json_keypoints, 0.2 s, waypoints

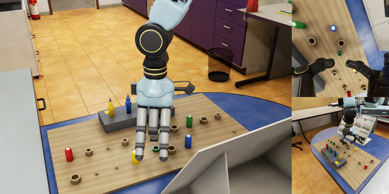R 570 -207 76, -1 4 -100, -38 92 4, 30, tips 0 -28 158, 30 124 157, 0 25 160, -30 122 160. Camera 254 378 566, 44 -75 -49, -87 -49 -3
{"arm": {"points": [571.4, -211.6, 195.7, 579.1, -230.0, 74.8, 560.2, -184.0, 76.9], "thumb": [0.0, -27.6, 158.0], "index": [30.3, 124.4, 156.8], "middle": [0.0, 25.5, 160.0], "ring": [-30.3, 121.7, 159.7]}}

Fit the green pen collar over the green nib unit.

{"arm": {"points": [571.5, -206.6, 178.7, 583.0, -226.9, 58.3, 558.3, -183.7, 59.0], "thumb": [0.0, -27.5, 158.1], "index": [30.3, 123.9, 157.4], "middle": [0.0, 25.6, 160.0], "ring": [-30.3, 125.5, 155.9]}}
